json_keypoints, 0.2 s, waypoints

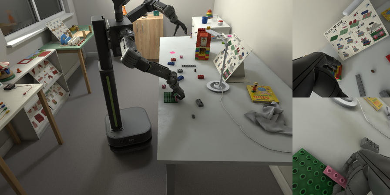R 333 -481 754, -23 17 -96, 91 -30 -28, 18, tips 14 17 91, 14 61 91, 5 36 62, -8 34 55, -18 33 50. L 516 -58 1070, 0 0 -100, -100 0 0, 81, tips 13 10 103, 18 -89 104, 3 -90 105, -11 -90 102, -24 -88 86. Base. Camera -93 -1553 1527, 16 82 -55, 97 -23 -6
{"right": {"points": [360.8, -501.6, 868.6, 315.3, -475.6, 759.0, 350.3, -487.3, 748.4], "thumb": [13.5, 17.5, 91.0], "index": [13.8, 60.8, 91.0], "middle": [4.9, 36.1, 61.8], "ring": [-8.3, 33.6, 55.2], "little": [-17.9, 32.7, 49.9]}, "left": {"points": [516.6, -58.0, 1190.4, 466.0, -57.8, 1070.5, 566.6, -57.7, 1070.3], "thumb": [12.6, 10.3, 103.3], "index": [17.7, -89.0, 104.3], "middle": [3.3, -89.5, 105.2], "ring": [-10.5, -90.1, 102.1], "little": [-23.7, -87.9, 85.7]}, "base": [0.0, 0.0, 0.000]}

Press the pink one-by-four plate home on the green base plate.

{"right": {"points": [350.3, -494.8, 883.2, 313.9, -475.8, 768.8, 349.9, -488.1, 761.9], "thumb": [13.6, 17.2, 91.0], "index": [13.2, 60.8, 90.9], "middle": [4.9, 36.1, 61.9], "ring": [-8.4, 33.7, 54.7], "little": [-17.7, 32.8, 50.0]}, "left": {"points": [516.4, -57.5, 1190.4, 465.9, -57.3, 1070.5, 566.5, -57.2, 1070.3]}, "base": [0.0, 0.2, 0.000]}
